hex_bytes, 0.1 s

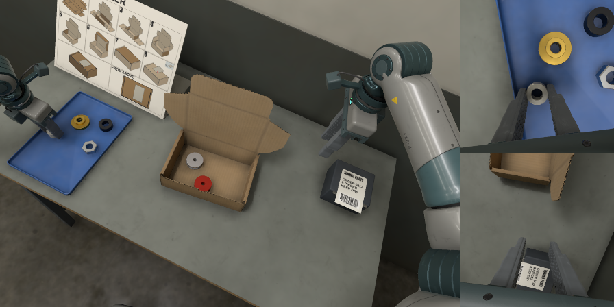R 312 570 370, -5 100 1, 27 0 96, 39. L -410 785 484, 6 99 12, 90 0 -44, 33. Camera 806, 12 86 49, 99 -14 0

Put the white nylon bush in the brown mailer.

800800800800800800B1C82E83F76E800800800D28
